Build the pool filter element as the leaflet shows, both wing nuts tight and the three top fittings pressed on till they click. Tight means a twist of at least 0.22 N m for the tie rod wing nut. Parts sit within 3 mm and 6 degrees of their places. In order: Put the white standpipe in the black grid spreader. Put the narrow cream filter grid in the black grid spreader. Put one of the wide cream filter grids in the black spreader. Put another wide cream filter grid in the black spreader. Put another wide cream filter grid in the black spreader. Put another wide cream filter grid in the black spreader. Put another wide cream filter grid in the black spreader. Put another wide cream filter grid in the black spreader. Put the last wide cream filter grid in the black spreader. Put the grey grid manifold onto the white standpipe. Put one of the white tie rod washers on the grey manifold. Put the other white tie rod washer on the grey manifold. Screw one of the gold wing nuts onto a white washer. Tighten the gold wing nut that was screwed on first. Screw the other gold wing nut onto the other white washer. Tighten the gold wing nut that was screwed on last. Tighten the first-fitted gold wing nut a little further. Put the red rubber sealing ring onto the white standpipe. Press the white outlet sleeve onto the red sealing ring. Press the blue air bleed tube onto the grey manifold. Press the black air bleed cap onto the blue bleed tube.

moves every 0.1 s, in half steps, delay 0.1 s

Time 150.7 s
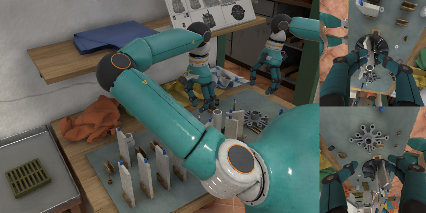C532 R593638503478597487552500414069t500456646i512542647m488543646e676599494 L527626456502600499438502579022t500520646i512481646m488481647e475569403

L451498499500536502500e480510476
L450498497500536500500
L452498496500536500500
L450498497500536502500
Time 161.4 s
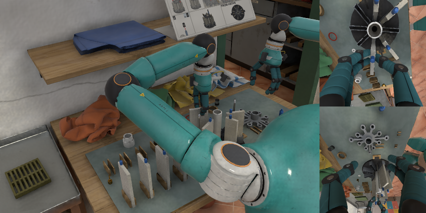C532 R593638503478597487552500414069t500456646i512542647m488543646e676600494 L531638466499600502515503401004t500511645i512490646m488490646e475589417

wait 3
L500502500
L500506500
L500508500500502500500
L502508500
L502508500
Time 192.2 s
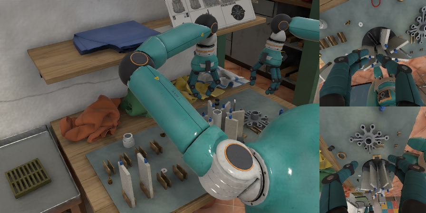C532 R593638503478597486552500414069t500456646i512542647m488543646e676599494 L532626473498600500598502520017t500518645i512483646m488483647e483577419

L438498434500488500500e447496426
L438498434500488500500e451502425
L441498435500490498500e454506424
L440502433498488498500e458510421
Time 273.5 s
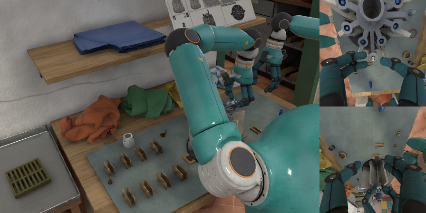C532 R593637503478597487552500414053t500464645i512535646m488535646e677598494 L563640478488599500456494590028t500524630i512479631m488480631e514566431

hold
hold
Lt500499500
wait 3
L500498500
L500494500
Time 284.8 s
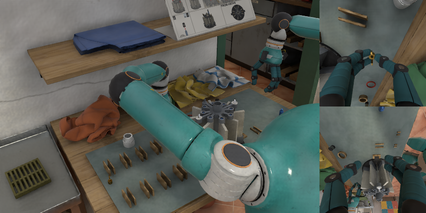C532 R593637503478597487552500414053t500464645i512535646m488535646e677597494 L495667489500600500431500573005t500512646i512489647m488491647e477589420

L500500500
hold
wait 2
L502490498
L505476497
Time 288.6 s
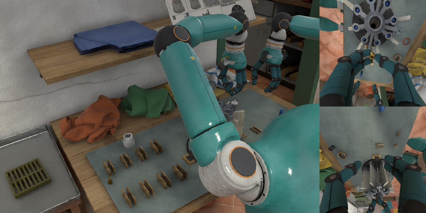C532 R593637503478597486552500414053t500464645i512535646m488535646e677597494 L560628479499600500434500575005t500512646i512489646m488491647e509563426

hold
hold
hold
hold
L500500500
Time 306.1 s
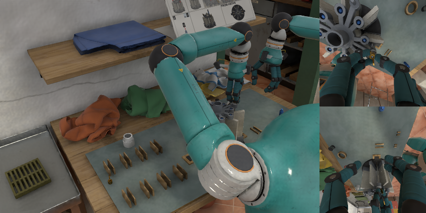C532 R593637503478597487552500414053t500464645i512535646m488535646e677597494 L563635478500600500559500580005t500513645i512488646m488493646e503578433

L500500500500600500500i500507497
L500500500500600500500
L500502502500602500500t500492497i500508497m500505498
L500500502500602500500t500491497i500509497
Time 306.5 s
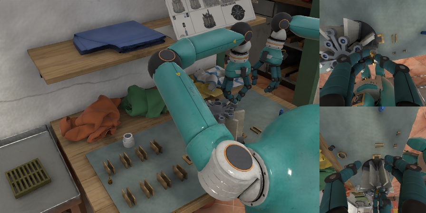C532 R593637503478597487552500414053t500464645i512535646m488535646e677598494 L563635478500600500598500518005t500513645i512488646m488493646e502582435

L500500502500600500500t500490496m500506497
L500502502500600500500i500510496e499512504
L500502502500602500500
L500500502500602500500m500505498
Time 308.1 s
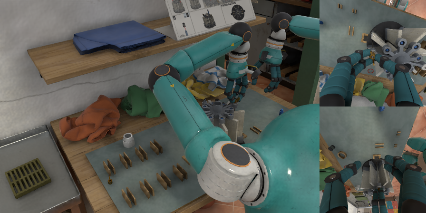C532 R593637503478597487552500414053t500464645i512535646m488535646e677598494 L562635478500600500427500432004t500513645i512489646m488495646e501595439

Lt500492496i500507497m500503499
Lt500497499i500502499m500501500
Lt500501500i500499500m500499500
Lt500502500i500498500m500498500
Lt500503500i500497500m500496500
Lt500504500i500495500m500495500
Lt500512500i500488500m500481500
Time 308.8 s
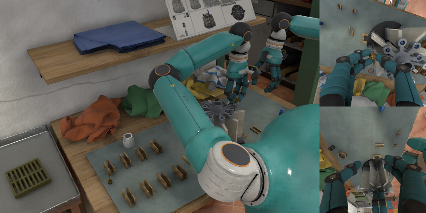C532 R593637503478597487552500414053t500464645i512535646m488535646e677598494 L562635479500600500427500432009t500516645i512487646m488493646e501594439

Lt500514500i500487501m500479500
Lt500509500i500489501m500484501
hold
Li500497500m500498500
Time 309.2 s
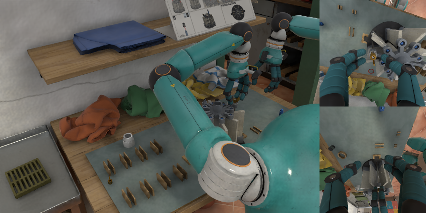C532 R593637503478597487552500414053t500464645i512535646m488535646e677598494 L563635478500600500427500432037t500529646i512475647m488474646e502594439

hold
L498500500500498500500
L498500500500484500500
L500500500500468500500
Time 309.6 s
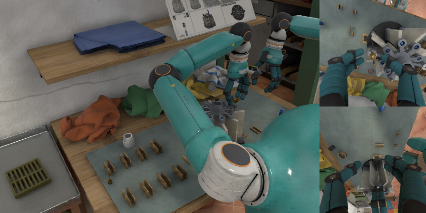C532 R593637503478597487552500414053t500464645i512535646m488535646e677598494 L562635478500600500430500428040t500529646i512472647m488472646e501594439

L500500500500446500500
L500500500500426500500
L500500500500410500500
L500500500500400500500
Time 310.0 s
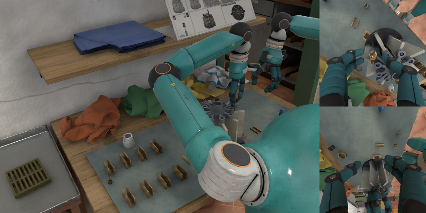C532 R593637503478597487552500414053t500464645i512535646m488535646e677598494 L562635478500600500475500403040t500529646i512472647m488472646e501593438

L500500500500394500500
L500500500500392500500e498478492
L502500500502392500500
L502500500502392500500
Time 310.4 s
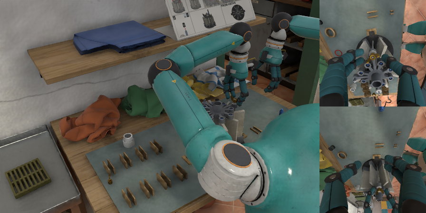C532 R593637503478597487552500414053t500464645i512535646m488535646e677597494 L562635478500600500543500410040t500529646i512472647m488472646e501590438

L500502500500392500500
L498500500500392500500
L500500500500392500500
L500500500500392500500e504474491
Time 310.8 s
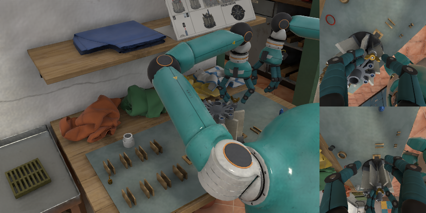C532 R593637503478597486552500414053t500464645i512535646m488535646e677597494 L562636478500600500595500469040t500529646i512472647m488472646e501586436

L500498502500392500500
L500500500500392500500
L500500500500392500500
L500500500500392500500
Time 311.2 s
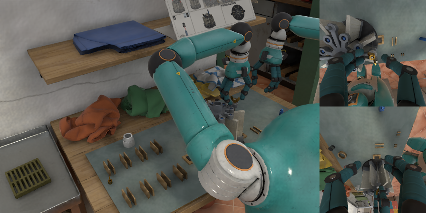C532 R593637503478597487552500414053t500464645i512535646m488535646e677597494 L563636478500600500588500547040t500529646i512472647m488472646e502581435

L500498500500392500500
L500500500500392500500e510470488
L500500500500392500500
L500500500500392500500
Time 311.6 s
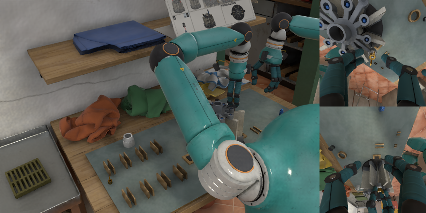C532 R593637503478597486552500414053t500464645i512535646m488535646e677598494 L563636478500600500518500598040t500529646i512472647m488472646e504575432

L500500500500392500500
L498500500500392502500
L500500500500392502500
L500500500500394500500
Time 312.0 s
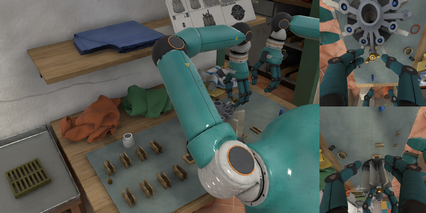C532 R593637503478597487552500414053t500464645i512535646m488535646e677598494 L562635479499600500449500586040t500529646i512472647m488472646e506571430

L500500500502394500500e517468484
L500500500502392500500e519466484
L500500498500392500500e521470485
L500500500500394500500
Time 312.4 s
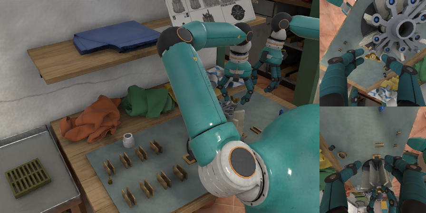C532 R593637503478597487552500414053t500464645i512535646m488535646e677598494 L562636478499600500403499523040t500529646i512472647m488472646e510564427

L500500500500404500500
L500498500500418500500
L500500500500436500500
L500500500500456500500
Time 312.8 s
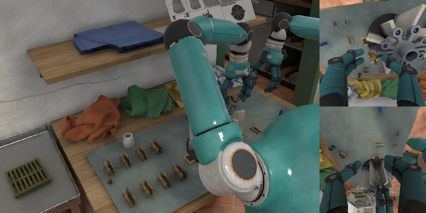C532 R593637503478597487552500414053t500464645i512535646m488535646e677598494 L562636478499600500410499457040t500529646i512472647m488472646e514559425

L500500500500476500500
hold
hold
Lt500496500i500504500m500504500
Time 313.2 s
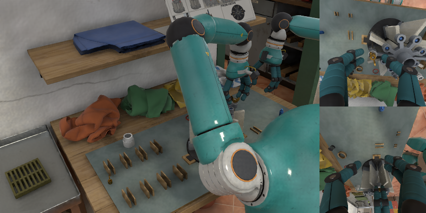C532 R593637503478597487552500414053t500464645i512535646m488535646e677598494 L562636478499600500417499444040t500529646i512472647m488472646e516558424

Lt500495500i500505500
Lt500495500i500505500m500504500
Lt500495500i500505500m500504500
Lt500495500i500505500m500504500
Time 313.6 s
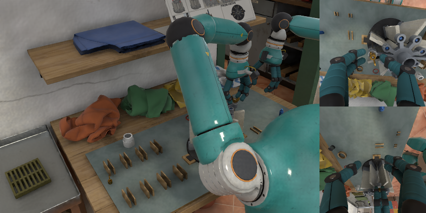C532 R593637503478597487552500414053t500464645i512535646m488535646e677598494 L562636478499600500417499444029t500523646i512477647m488476646e516558424

Lt500495500i500505500m500504500
Lt500495500i500505500m500504500
Lt500495500i500505500m500504500
Lt500495500i500505500m500504500
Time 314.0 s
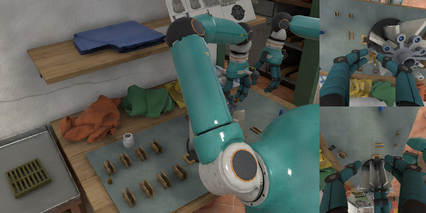C532 R593637503478597487552500414053t500464645i512535646m488535646e677598494 L562636478499600500417499444018t500517646i512483647m488481646e516558424

Lt500495500i500505500m500504500
Lt500495500i500505500m500504500
Lt500500499i500505500m500504501
Lt500501499i500500499m500504500
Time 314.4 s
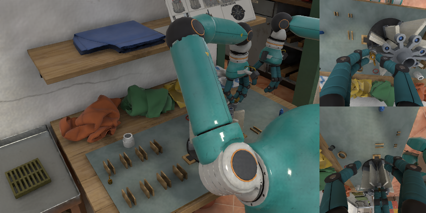C532 R593637503478597487552500414053t500464645i512535646m488535646e677598494 L562635478499600500417499444011t500514646i512486647m488485646e516558424

Li500500499m500505500
Lm500506500
hold
Lm500505500
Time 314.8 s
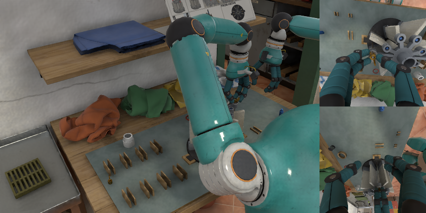C532 R593637503478597487552500414053t500464645i512535646m488535646e677598494 L562636478499600500417499444010t500516645i512486647m488491647e516558424

Lt500499499i500502499m500501499
Lt500495498i500505498m500503498
L500500500500502500500m500503498
L500500500500516500500t500494498m500504498
L500498500500532500500t500494498i500505498m500504498
L500498498500550500500t500493497i500506498m500504498
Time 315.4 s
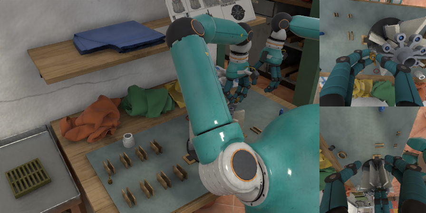C532 R593637503478597487552500414053t500464645i512535646m488535646e677598494 L562636478499600500414499448008t500515645i512487646m488493646e515558424

L500498498500568500500
L500498500500584500500i500507498
L500500500500596500500t500493498m500505499
L500500500500600500500m500505498
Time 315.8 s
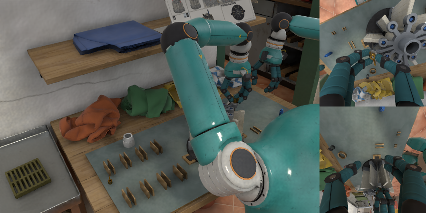C532 R593637503478597487552500414053t500464645i512535646m488535646e677598494 L562636478499600500400499494007t500514644i512487646m488493646e512562426

L500498500498602500500i500507497
L500500500498600500500t500492497i500508497m500505498e486522511
L500500500500602500500t500491497e486520509
L498500500500602500500m500505498e486522509
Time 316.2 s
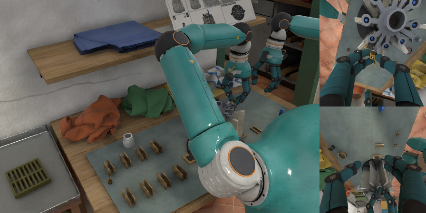C532 R593637503478597487552500414053t500464645i512535646m488535646e677597494 L562636478500600500429500571006t500513645i512488646m488494646e507569429

L498500500500602500500i500509497
L500500500500602500500m500506498
L500500500500600500500t500491496i500510496m500507497
L500500500500600500500
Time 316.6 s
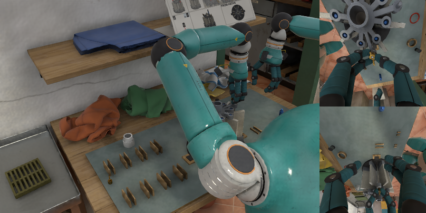C532 R593637503478597486552500414053t500464645i512535646m488535646e677597494 L563636479500600500488500599005t500513645i512488646m488494646e505573431

L498500500500600500500m500505498
L498500500500602500500t500490496i500510496m500505498
L498500500500602500500e495518507
L498500500500600500500m500506498e495516505
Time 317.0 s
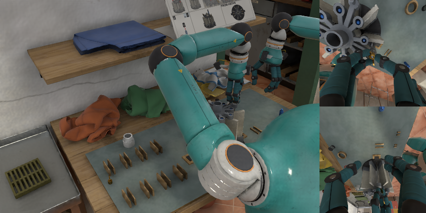C532 R593637503478597487552500414053t500464645i512535646m488535646e677597494 L563636478500600500560500580004t500512645i512488646m488495646e503579434

L498500500500600500500e495518507
L498500502500600500500
L498500502500602500500
L498500502500602500500
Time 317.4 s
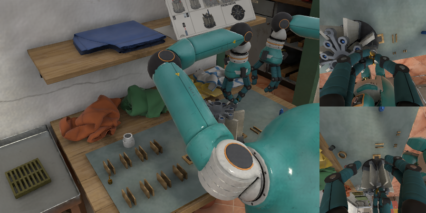C532 R593637503478597487552500414053t500464645i512535646m488535646e677597493 L563636478500600500600500508004t500513645i512488646m488495646e502584436

L498500502500600500500
L500500502500602500500
L500500502502600500500
L500500502500600500500e501512504
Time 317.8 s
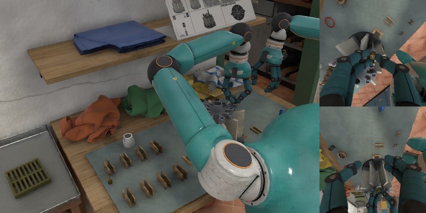C532 R593637503478597487552500414053t500464645i512535646m488535646e677597494 L562636478499600500584500445004t500513645i512489646m488496646e501587437

L500500502500602500500t500489495m500504498e501510504
L502500502500602500500
L502500502500602500500
L502500502500602498500
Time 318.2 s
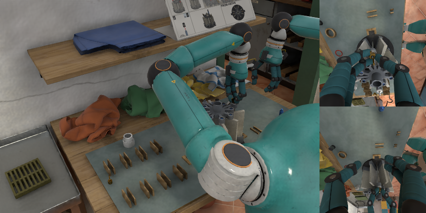C532 R593637503478597487552500414053t500464645i512535646m488535646e677597493 L562636478499600500523500403004t500513645i512489646m488495646e501590438

L502500502500600498500
L502500502500590500500
L502500502500580500500
L502500500500562500500
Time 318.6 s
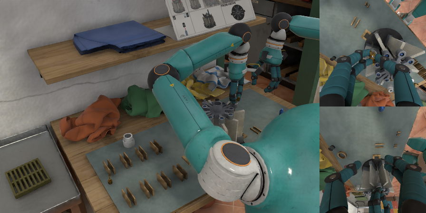C532 R593637503478597487552500414053t500464645i512535646m488535646e677597494 L562636478500600500447500415003t500513645i512489646m488495646e501595439

L502500500500542500500
L502500500500522500500
hold
hold
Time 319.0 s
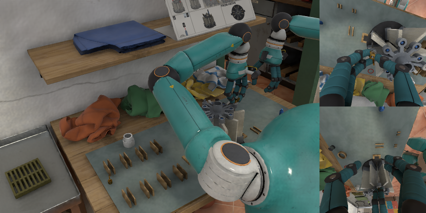C532 R593637503478597487552500414053t500464645i512535646m488535646e677597494 L562636478500600500426500432003t500512645i512489646m488495646e501596439

Lt500492496i500507497m500503499
Lt500497499i500503499m500501500
Lt500501500i500499500m500499500
L502500500t500502500i500498500m500498500
Lt500503500i500497500m500496500
Lt500504500i500496500m500495500
Lt500512500i500488500m500480500
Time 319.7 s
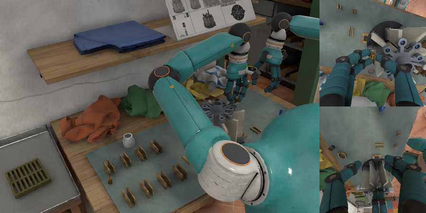C532 R593637503478597487552500414053t500464645i512535646m488535646e677597494 L562636478500600500427500432011t500516645i512485646m488492646e501596439

Lt500513500i500487500m500476500
Lm500482500
Lm500493500
L500500500500498500500
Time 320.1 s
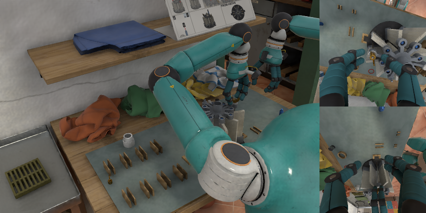C532 R593637503478597487552500414053t500464645i512535646m488535646e677597494 L562636478500600500427500432040t500529645i512473646m488471646e501596439

L500500500500484500500
L500500500500466500500
L500500500500446500500
L500500500500428500500e499484496
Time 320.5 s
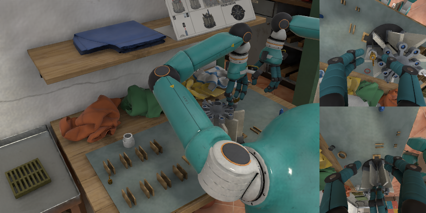C532 R593637503478597487552500414053t500464645i512535646m488535646e677597494 L562636478500600500440500420040t500529645i512473646m488472646e501595439

L500500500500410500500e499480496
L500500500500398500500e501482494
L500500500500394500500
L500500500500392500500
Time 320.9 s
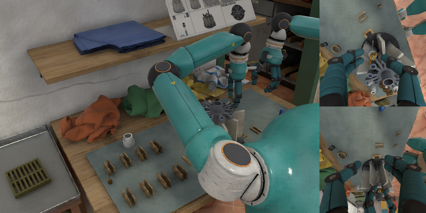C532 R593637503478597486552500414053t500464645i512535646m488535646e677597494 L562636478500600500504500400040t500529645i512473646m488472646e501592438

L502496500500392500500
L500502500500390500500
L500500500502392500500
L500498500502392500500e500476492
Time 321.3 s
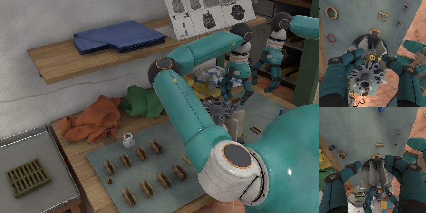C532 R593637503478597487552500414053t500464645i512535646m488535646e677598494 L562636478500600500582500442040t500529645i512473646m488472646e501588437

L500500500500394500500e502474491
L500500500500394500500
L500500500500392500500
L500498500500392500500
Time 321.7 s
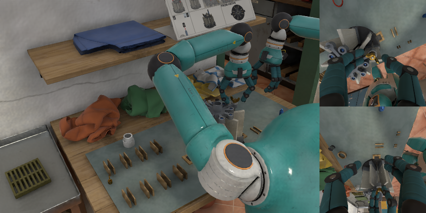C532 R593637503478597486552500414053t500464645i512535646m488535646e677597494 L562636478499600500600501508040t500529645i512473646m488472646e502584436

L500500502500392500500
L500500500500392500500e506474489
L500500500502390500500
L500498500502392500500
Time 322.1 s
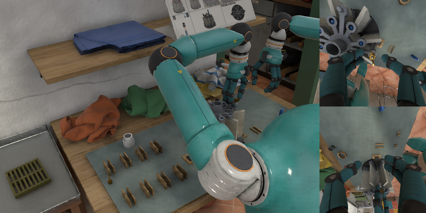C532 R593637503478597486552500414053t500464645i512535646m488535646e677598494 L562636478500600500563500578040t500529645i512473646m488472646e503579434

L500498500500392500500
L498500500500394500500
L500500500500394500500
L500500500500392500500e513470487
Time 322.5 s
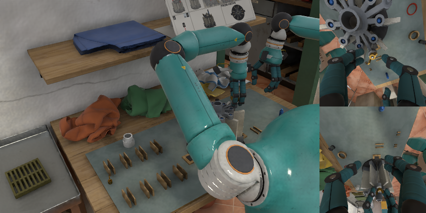C532 R593637503478597487552500414053t500464645i512535646m488535646e677598494 L562636479500600500488500599040t500529645i512473646m488472646e504574432

L500500500500392500500e515468486
L500498500500392500500e515470486
L500500500500392500500
L500500500500392500500
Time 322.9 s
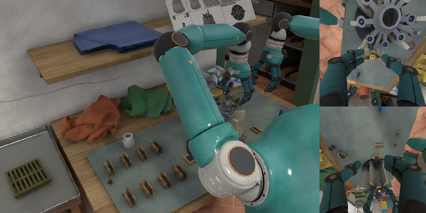C532 R593637503478597487552500414053t500464645i512535646m488535646e677598494 L562635478500600500420500559040t500529645i512473646m488472646e507568429

L500500500500394500500
L500500500500396500500
L500500500500404500500
L500500500500416500500
